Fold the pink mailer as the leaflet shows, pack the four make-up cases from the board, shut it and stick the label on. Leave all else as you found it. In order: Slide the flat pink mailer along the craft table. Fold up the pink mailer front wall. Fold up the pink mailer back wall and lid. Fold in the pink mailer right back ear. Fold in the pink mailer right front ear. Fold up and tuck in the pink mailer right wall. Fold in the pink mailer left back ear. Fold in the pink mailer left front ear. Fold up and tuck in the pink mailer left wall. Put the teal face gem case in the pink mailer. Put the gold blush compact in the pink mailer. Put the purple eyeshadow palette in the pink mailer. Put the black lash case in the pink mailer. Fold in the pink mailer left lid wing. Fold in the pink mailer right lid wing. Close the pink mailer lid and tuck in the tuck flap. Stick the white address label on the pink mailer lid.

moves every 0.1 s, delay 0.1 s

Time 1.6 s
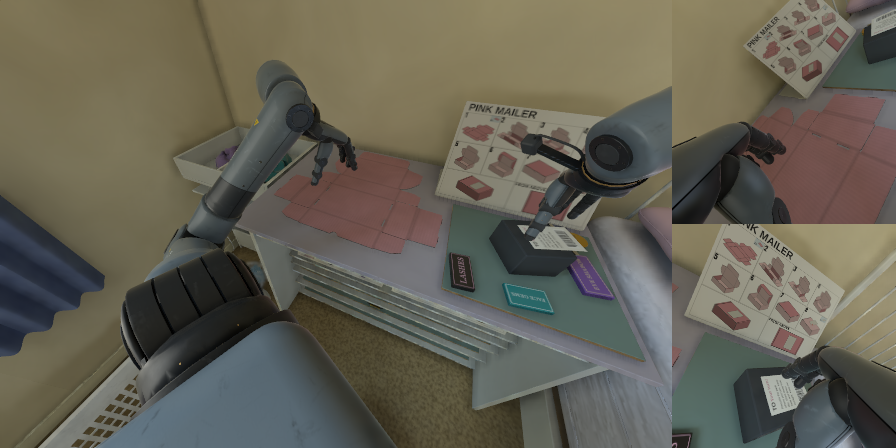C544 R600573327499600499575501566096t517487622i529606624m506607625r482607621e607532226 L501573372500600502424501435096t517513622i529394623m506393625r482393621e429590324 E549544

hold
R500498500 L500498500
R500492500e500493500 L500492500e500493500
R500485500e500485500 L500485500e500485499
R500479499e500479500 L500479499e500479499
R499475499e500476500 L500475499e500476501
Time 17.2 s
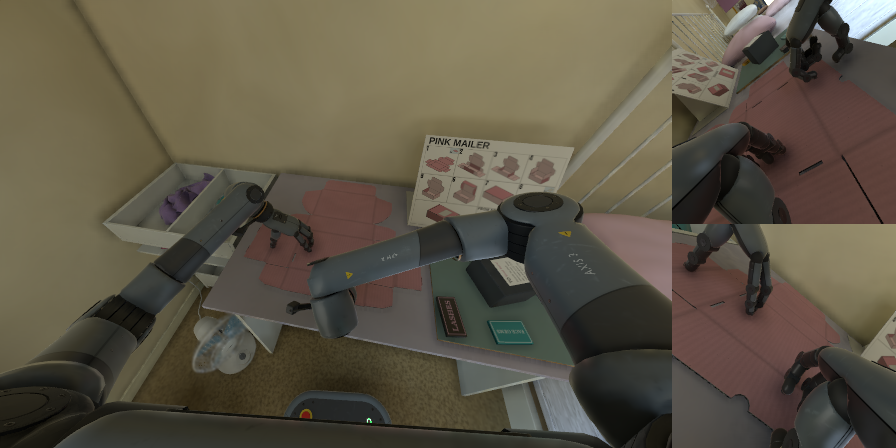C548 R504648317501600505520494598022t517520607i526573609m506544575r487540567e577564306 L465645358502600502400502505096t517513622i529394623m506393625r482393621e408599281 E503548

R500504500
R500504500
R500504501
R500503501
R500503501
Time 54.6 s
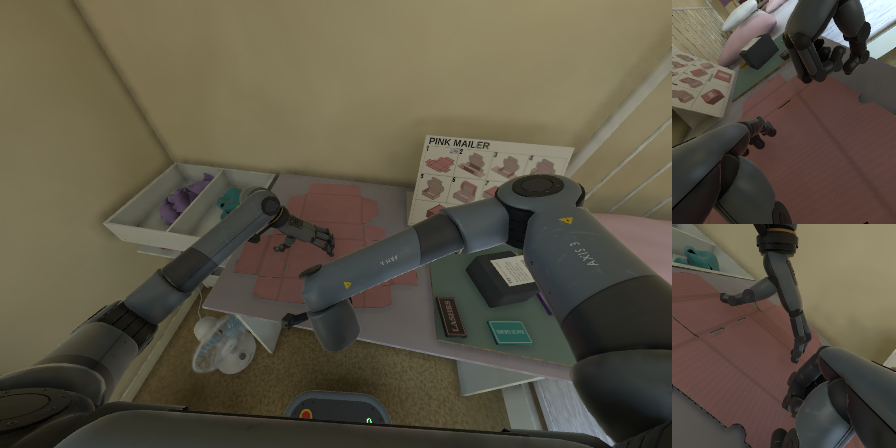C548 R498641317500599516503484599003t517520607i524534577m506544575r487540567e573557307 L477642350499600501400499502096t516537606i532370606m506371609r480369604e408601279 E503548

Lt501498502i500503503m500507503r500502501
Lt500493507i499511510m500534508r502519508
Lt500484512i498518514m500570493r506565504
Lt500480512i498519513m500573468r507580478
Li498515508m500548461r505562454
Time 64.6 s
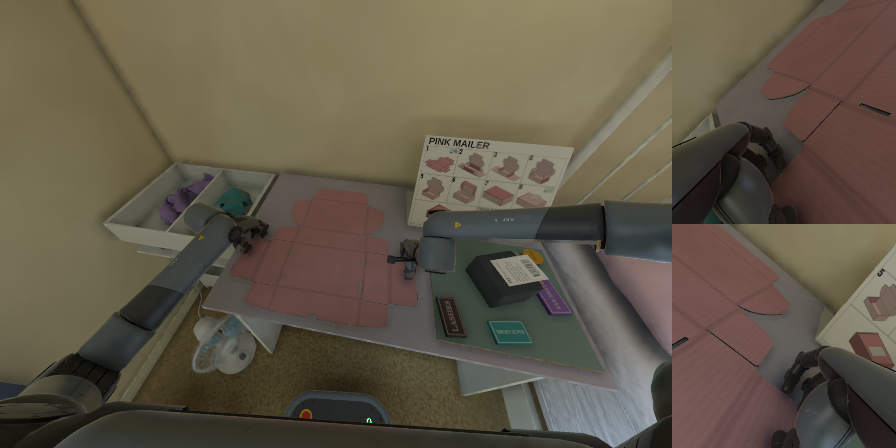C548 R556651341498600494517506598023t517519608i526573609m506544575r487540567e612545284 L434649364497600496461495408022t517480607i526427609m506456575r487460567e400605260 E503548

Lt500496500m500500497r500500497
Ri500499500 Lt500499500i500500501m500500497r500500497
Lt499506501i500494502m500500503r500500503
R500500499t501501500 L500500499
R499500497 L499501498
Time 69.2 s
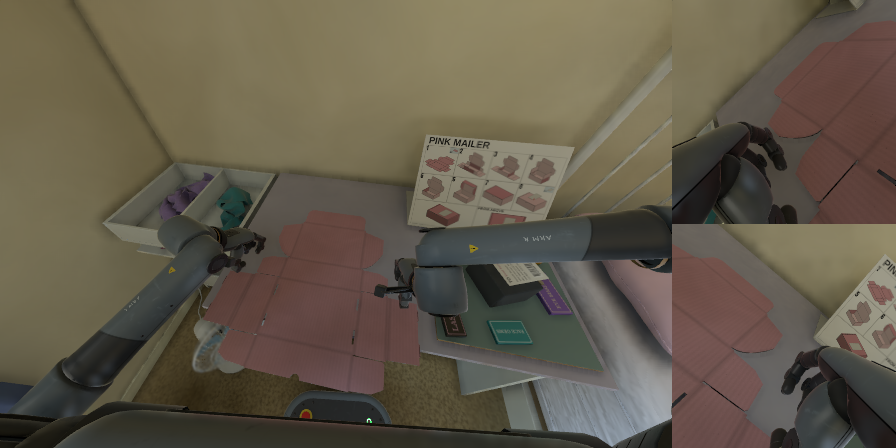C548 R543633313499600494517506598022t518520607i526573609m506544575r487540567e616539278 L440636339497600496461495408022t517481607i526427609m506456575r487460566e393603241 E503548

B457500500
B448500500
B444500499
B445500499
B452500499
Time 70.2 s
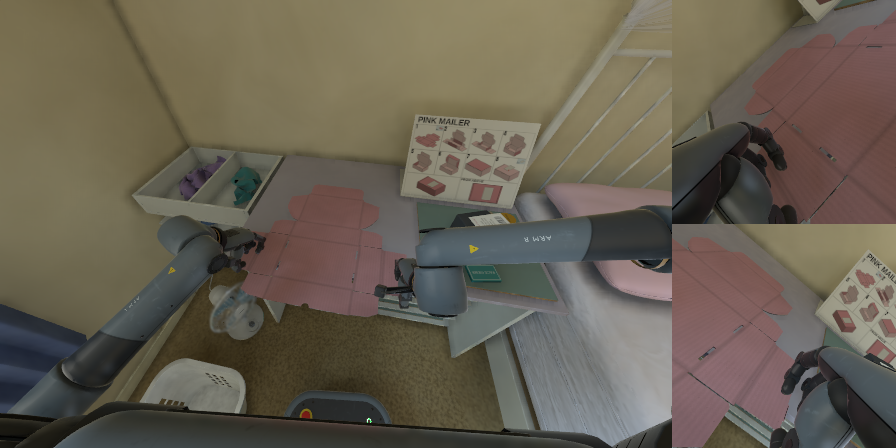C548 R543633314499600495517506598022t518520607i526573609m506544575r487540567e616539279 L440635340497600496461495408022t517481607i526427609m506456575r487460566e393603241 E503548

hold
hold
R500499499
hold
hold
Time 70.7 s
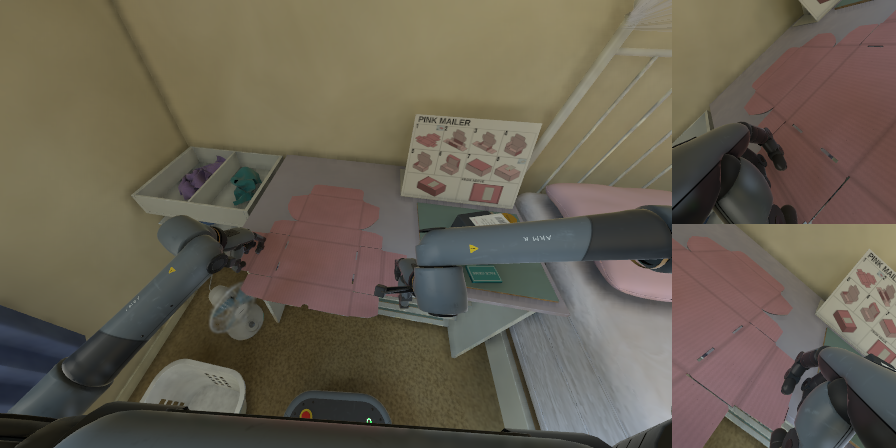C548 R543633314499600494517506598022t518520607i526573609m506544575r487540567e616539278 L440635340497600496461495408022t517481607i526427609m506456575r487460566e393603241 E503548

hold
hold
Rt501501501i500502501
Rt519511504i501515506m500500511r500499504
Rt541531499i503535508m500521540r500504526
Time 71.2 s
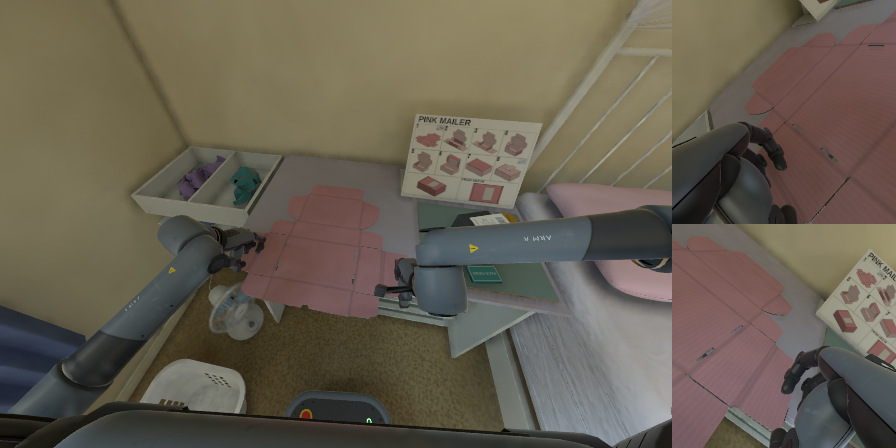C548 R543633314499600494517506598022t519520608i526574610m506544575r487540567e616539278 L440636340497600496461495408022t517481607i526427609m506456575r487460566e393603241 E503548

Rt547551485i506556494m500570547r497540551
Rt529562470i505549485m500601516r492592533
Rt502554467i503531482m500581489r491596501
Rt489533479i501512489r494562478
Ri501505495m500510491
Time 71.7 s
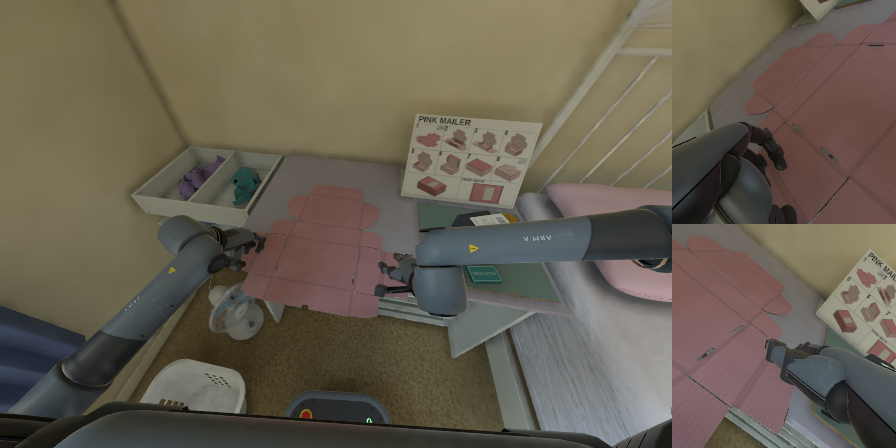C548 R543633314499600494517506598031t569594579i533640600m506643611r479632608e616539278 L440636340497600496461495408022t517481607i526427609m506456575r487460566e393603241 E503548

Rt492506498i500502497m500507493r499506494
R497501496500498500500t495503498 L503500501500503500500t500504500i500496499
R488504487502494500500t499501499m500504496 L509500503500509500500t500510507i501490506
R481507479503490500500t499501499 L515500505501515499500t500514513i501485514
R478508476503488500500 L516501507501517499500t500516514i501485514
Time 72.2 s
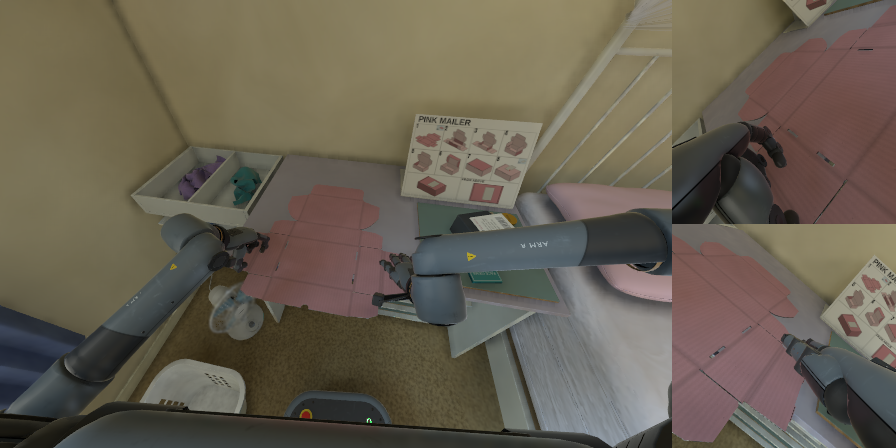C548 R540634310499600496511504599029t560602574i533642596m506653602r478644597e615540279 L443636341497600496453495412033t517487612i527419614m506456575r487460566e393602242 E503548

R477507477503488501500e484503520 L515501506500516499500t500518509i501485508
R480506481502491501500t499500500e463476536 L513500505500513499500t500516502i501486501
R485505485502493500500e441455545 L510500504501511499500t500511499i501489499
R489504487502494499500e429453540 L509501503501510499500t500506498
R486504485502492499500e415458533 L510500503500511499500
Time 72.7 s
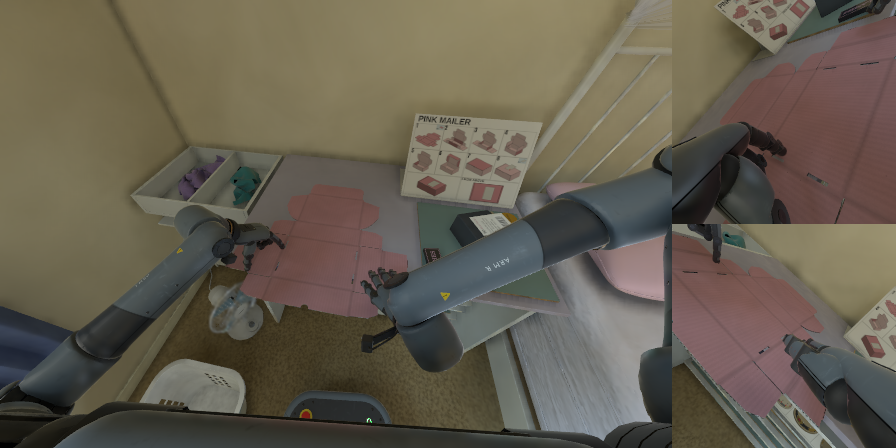C548 R530638300498600501493499600028t558603574i533643596m506653601r478644597e599534294 L450636343498600498432497427069t517511622i529395624m506456575r487460566e392601250 E503548

R484506481502491499500e405469525 L514500504500513499500
R482507479502490499500e412485515 L516500505501515499500
R479507477503489500500e434503508 L517500506501517499500
R478508477503488500500e457517506 L517500506501517499500
R482508479502489500500 L517500506500517499500
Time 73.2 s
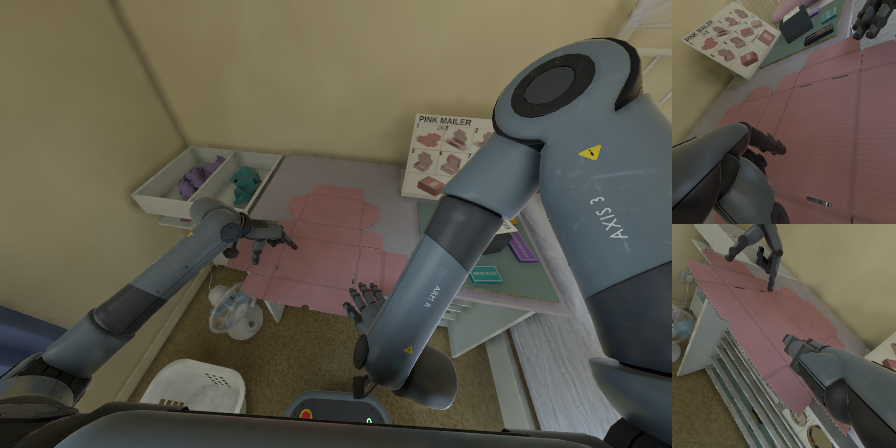C548 R520641290498600505475494597028t558603574i533643596m506653601r478644597e556522306 L458636346499600500414499449071t516513621i529394624m506456575r487460566e394599259 E503548

R490505488501493501500 L513500505500513499500
R496502496
R499500499500500500500 L502500500
L500499499500500500500
hold
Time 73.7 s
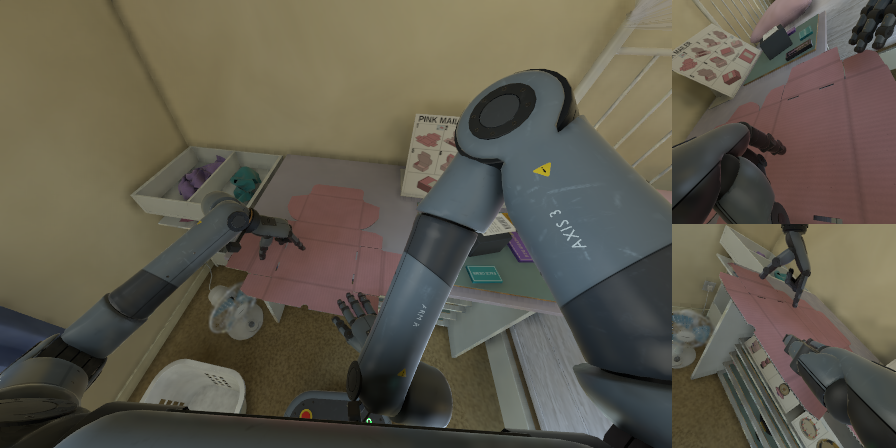C548 R516643286497600507467493594028t558603574i533643596m506653601r478644597e549528307 L462636347500600500408500462071t517513621i529394624m506456575r487460566e396599265 E503548

hold
hold
hold
L500500500
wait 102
R502499502500501500500 L501500500500501500500
R512496513498506500500 L503502501500503500500
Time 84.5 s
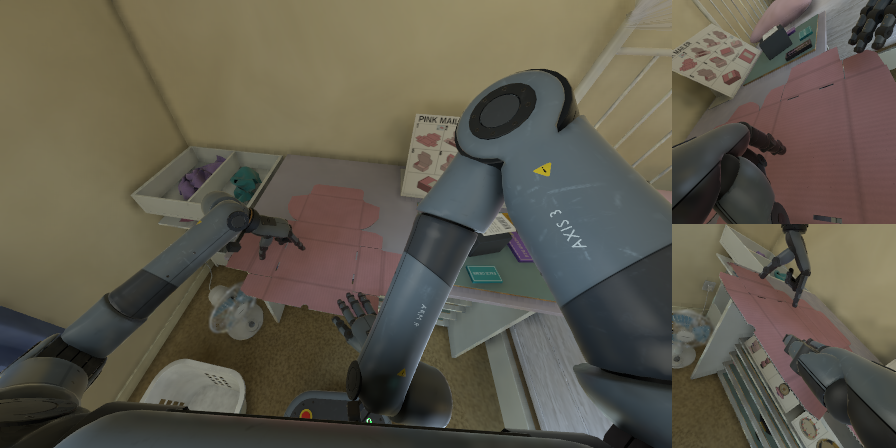C548 R516643286497600507467493594028t558603574i533643596m506653601r478644597e549528307 L462636348499600500408499462071t516513621i529394624m506456575r487460566e396599265 E503548

R523493524496511499500 L506503502501506499500
R528492529496513499500 L507504502501507499500
R528491530496513499500 L507504502500507500500
R526488530497511499500 L507504502500507500500
R523485529498508499500 L507504502500507500500
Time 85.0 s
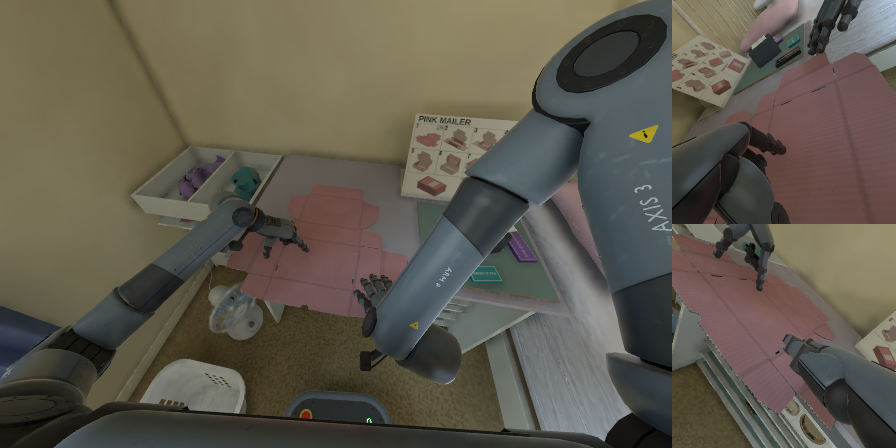C548 R528639299499600500487499599028t558603574i533643596m506653601r478644597e561516303 L465638349500600500404500472071t516513621i529394624m506456575r487460566e397599268 E503548

R519480529498502500500 L507503502500506499500
R516476529499496500500 L507503503501506499500
R514474529500494499500e521469470 L507504502501507500500
R513473529501493499500e528476470 L507504502500507500500
R514473530500493500500e528481471 L507504502500507500500
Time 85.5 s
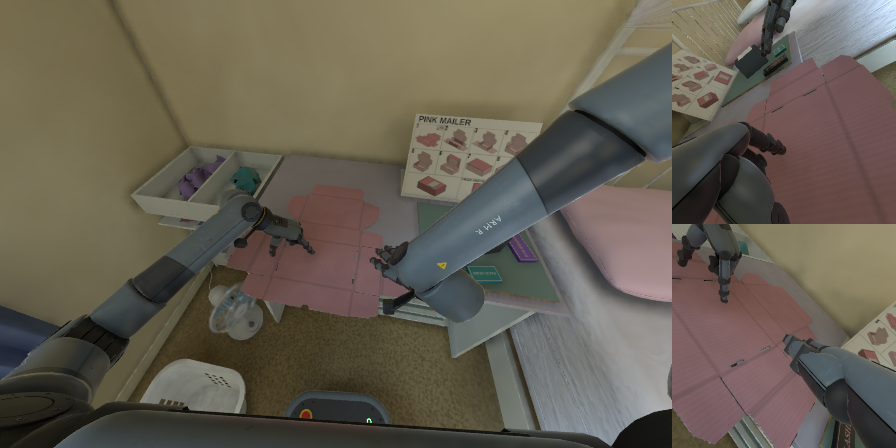C548 R538627314500600498485501599028t558603574i533643596m506653601r478644597e573498290 L469640350501600501401501485071t517513621i529394624m506456575r487460566e401599273 E503548

R514474530500494500500e536490471 L507504503500507499500
R513474529500494500500e551505470 L506504503500507499500
R513474529500494500500e556516470 L506504502501507500500
R514473530500493500500e548520473 L507504502501507500500
R514476528500493500500e534518479 L507504502500506500500
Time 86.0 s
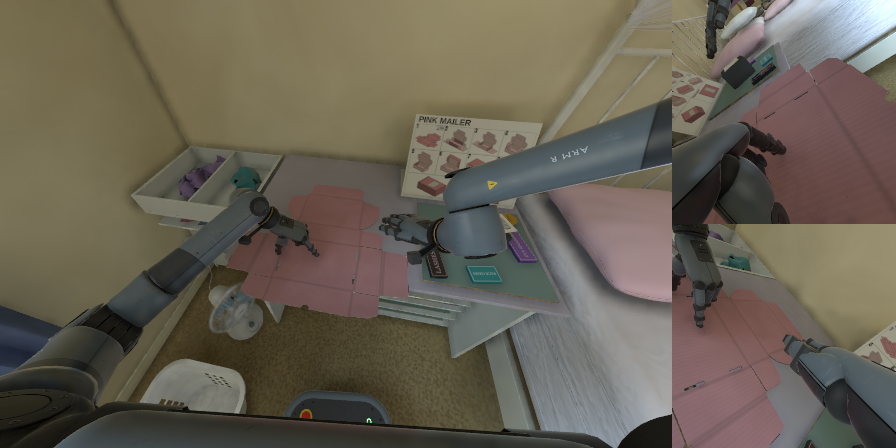C548 R545613330500600499473501596028t558603574i533643596m506653601r478644597e595497273 L472643351502600502400502498071t517513621i529394624m506456575r487460566e404599277 E503548

R508485518e518511488 L504502502
R502494506 L501501501500501500500
L499500500
R500500499
hold
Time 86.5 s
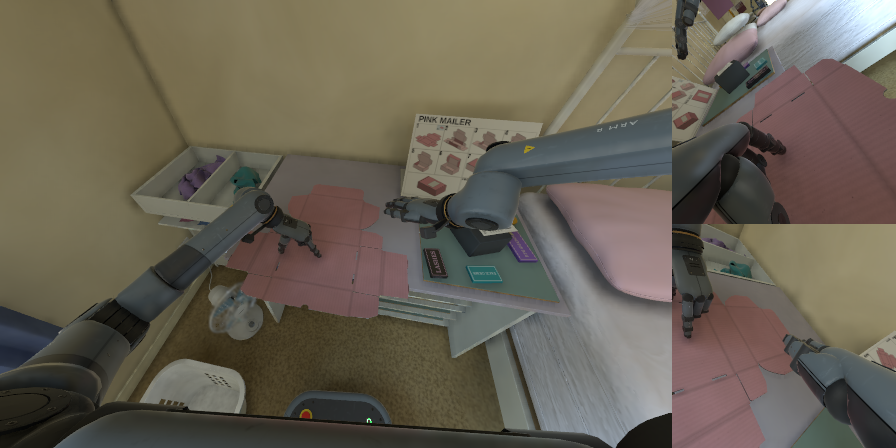C548 R548607337500600499469501595028t558603574i533643596m506653601r478644597e605501267 L474644352502600501400502503071t517513621i529394624m506456575r487460566e406599279 E503548

hold
hold
hold
R500500499
hold
R501500500
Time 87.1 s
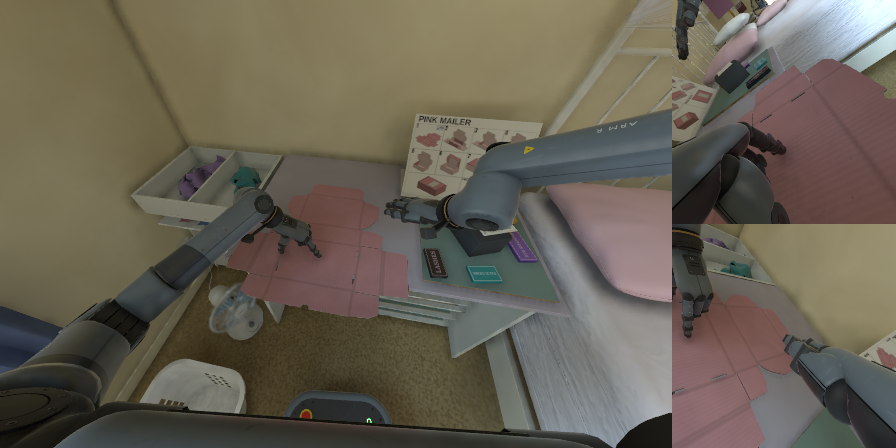C548 R548608336500600499469501595028t558603574i533643596m506653601r478644597e605502267 L473644352502600501400502503071t516513621i529394624m506456575r487460566e406599279 E503548

hold
hold
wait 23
R499500500
R497501499499500502500
R492502498498501505500
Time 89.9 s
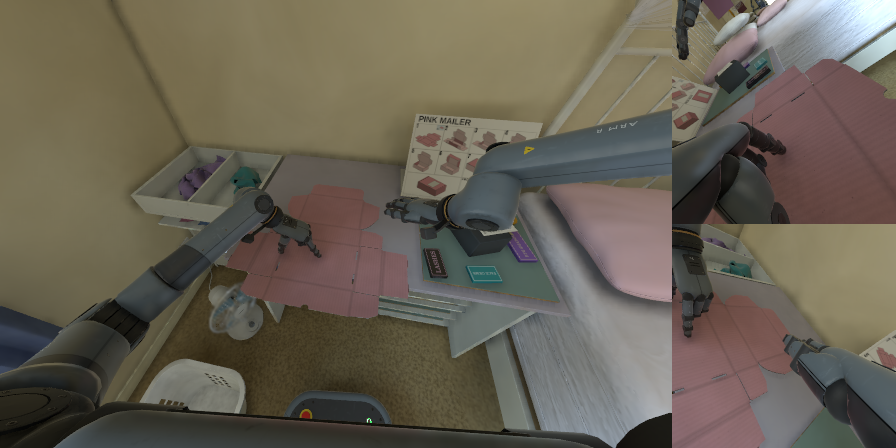C548 R548608336500600499469501595028t558603574i533643596m506653601r478644597e604502268 L473644352502600501400502503071t516513621i529394624m506456575r487460566e406599279 E503548

R486503496497503509500
R480504494496504513500
R475504493495505517500
R469502493494507521500
R466501492492509524500e502511510
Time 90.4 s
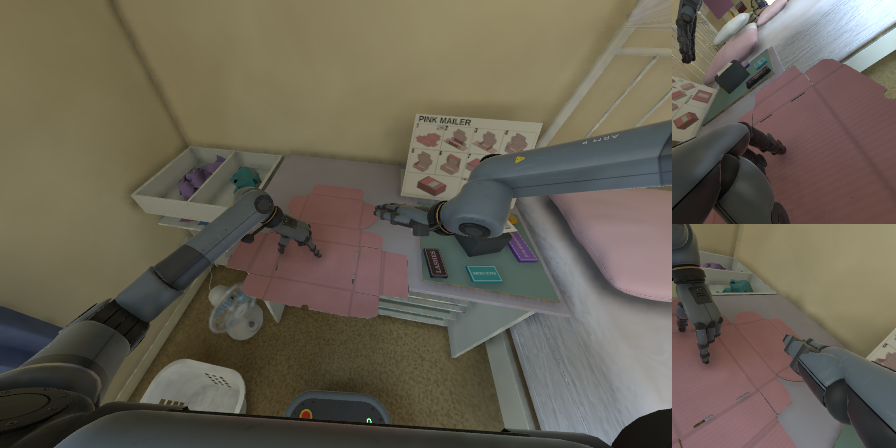C548 R537609333477597492475502597028t558603574i533643596m506653601r478644597e606505270 L473644352502600501400502503071t517513621i529394624m506456575r487460566e406599279 E503548

R463498492490510527500
R461494493488512530500
R462489495487514534500
R464485498485516537500e507523510
R468480502483518540500e506525511
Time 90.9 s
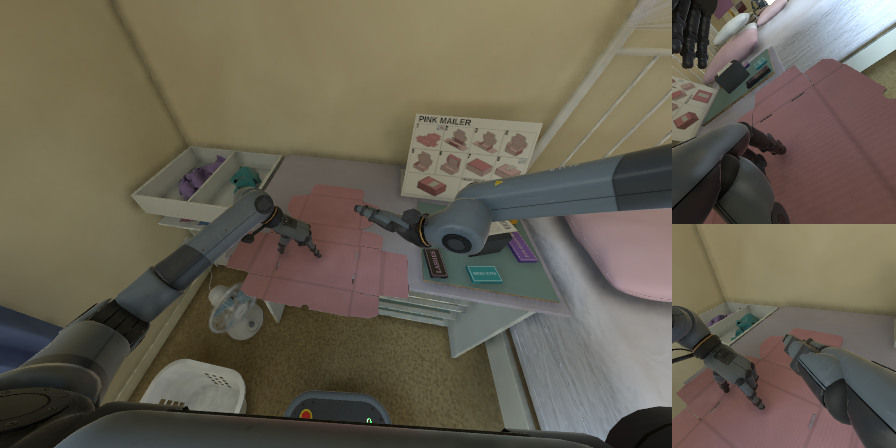C548 R514605330428567486493514599028t558603574i533643596m506653601r478644597e608513276 L473644352502600501400502503071t517513621i529394624m506456575r487460566e406599279 E503548

R474477506482520542500
R482475512480523543500
R488477516479525545500
R495483519479527545500
R505492522478531544500
